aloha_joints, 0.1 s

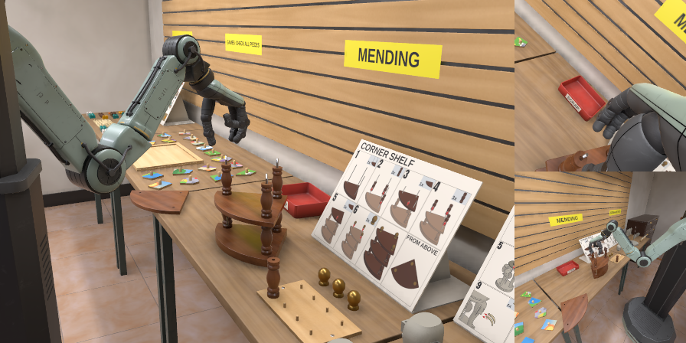R joints 51 27 112 -9 -103 9, 442 -472 279, 0 0 -100, 42 -91 0, 49, tips 19 22 149, 31 90 150, 8 91 150, -13 48 79. Torso joints 668. Base. Camera -853 -311 576, 94 -18 -29, -19 -98 0
[0.898, 0.470, 1.954, -0.149, -1.791, 0.162, 0.43, 0.019, 0.022, 0.149, 0.031, 0.090, 0.150, 0.008, 0.091, 0.150, -0.013, 0.048, 0.079, 0.668, 0.000, 0.000, 0.000]

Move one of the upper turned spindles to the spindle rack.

[0.905, 0.441, 1.935, -0.146, -1.741, 0.160, 0.42, 0.019, 0.022, 0.149, 0.031, 0.090, 0.150, 0.008, 0.091, 0.150, -0.013, 0.048, 0.079, 0.668, 0.000, 0.000, 0.000]
